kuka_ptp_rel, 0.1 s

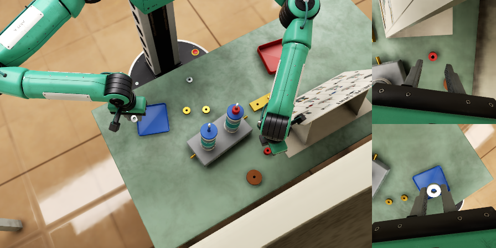R joints 75 73 -83 130 -99 86 -89, 426 -332 207, 0 0 -100, -57 -82 0, 26. L joints 79 5 -95 52 -105 85 -55, 733 45 118, 5 19 -98, 97 -26 0, 44. Torso joints 655. Base. Camera 875 -342 1155, -33 15 -93, 51 86 -5

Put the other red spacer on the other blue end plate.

R: GRIP(0.5)
L: PTP_REL {A1 -0.93, A2 -0.48, A3 -0.36, A4 -1.07, A5 -0.37, A6 -0.99, A7 -0.25}
